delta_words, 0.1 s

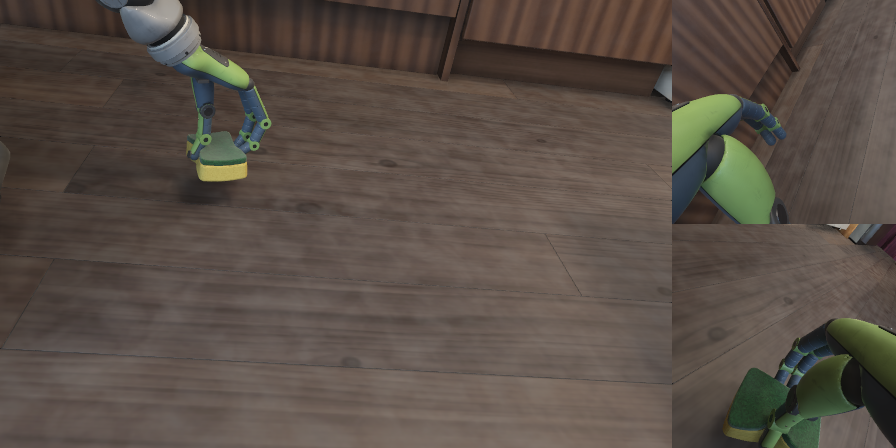R -118 374 684, 0 100 0, 91 0 41, 46, tips 15 10 146, 24 71 144, 6 71 144. L -139 172 934, 0 100 0, -67 0 -74, 118, tips 15 27 141, 23 -110 144, 6 -110 144. Camera 452, 8 58 81, 99 -13 0

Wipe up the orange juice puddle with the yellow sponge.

R right 25 near 31 close 15t500503500i500497499m500498499 L right 0 tipaway 0
